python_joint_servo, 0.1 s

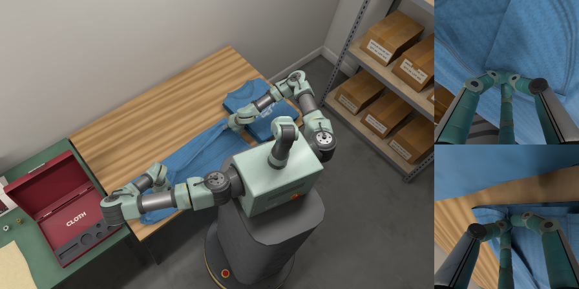R joints 82 23 -120 108 -156 70 117, 497 -67 829, 39 10 -91, -80 52 -29, 5, tips 0 1 144, 13 8 144, -14 6 144. L joints 74 80 -114 129 -142 72 50, 285 388 833, 4 0 -100, 98 20 4, 0, tips 0 4 147, 5 -4 146, -11 -6 146. Torso joints 425. Base. Camera -412 448 2445, 45 -22 -87, -40 -91 2
right.servo_j([1.429, 0.396, -2.089, 1.886, -2.722, 1.220, 2.041])
right.gripper.move(0.005)
right.move_thumb(0.000, 0.001, 0.144)
right.move_index(0.013, 0.008, 0.144)
right.move_middle(-0.014, 0.006, 0.144)
left.servo_j([1.289, 1.404, -1.989, 2.258, -2.486, 1.258, 0.865])
left.gripper.move(0.000)
left.move_thumb(0.000, 0.004, 0.147)
left.move_index(0.005, -0.004, 0.146)
left.move_middle(-0.011, -0.006, 0.146)
torso.move(0.425)
base.move(0.000, 0.000, 0.000)

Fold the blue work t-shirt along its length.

right.gripper.move(0.006)
right.move_thumb(0.000, 0.009, 0.136)
right.move_index(-0.006, -0.003, 0.132)
right.move_middle(0.004, -0.002, 0.133)
left.servo_j([1.287, 1.403, -1.989, 2.257, -2.487, 1.257, 0.866])
left.gripper.move(0.017)
left.move_thumb(0.000, -0.009, 0.136)
left.move_index(-0.013, 0.007, 0.129)
left.move_middle(0.010, 0.006, 0.130)
